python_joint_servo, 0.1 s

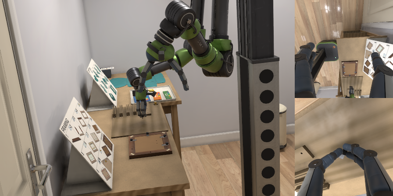R joints -8 0 77 -36 -97 -61, 422 -236 861, 0 -1 -100, 32 95 -1, 3, tips 0 -11 145, 12 6 145, -12 12 146. L joints 54 6 129 37 -108 137, 358 497 1192, 2 2 -100, 99 -14 2, 126, tips 0 75 145, 12 -74 147, -12 -74 147. Torso joints 828. Base. Camera 447 1669 1502, -3 -96 -28, -99 6 -11
right.servo_j([-0.146, 0.007, 1.345, -0.625, -1.689, -1.063])
right.gripper.move(0.003)
right.move_thumb(0.000, -0.011, 0.145)
right.move_index(0.012, 0.006, 0.145)
right.move_middle(-0.012, 0.012, 0.146)
left.servo_j([0.948, 0.102, 2.249, 0.646, -1.879, 2.398])
left.gripper.move(0.126)
left.move_thumb(0.000, 0.075, 0.145)
left.move_index(0.012, -0.074, 0.147)
left.move_middle(-0.012, -0.074, 0.147)
torso.move(0.828)
base.move(0.000, 0.000, 0.000)

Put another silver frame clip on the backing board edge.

right.servo_j([-0.268, 0.076, 1.266, -0.497, -1.831, -0.820])
right.gripper.move(0.000)
right.move_thumb(0.000, -0.007, 0.144)
right.move_index(0.012, 0.005, 0.145)
right.move_middle(-0.012, 0.006, 0.144)
left.servo_j([0.949, 0.102, 2.249, 0.647, -1.879, 2.398])
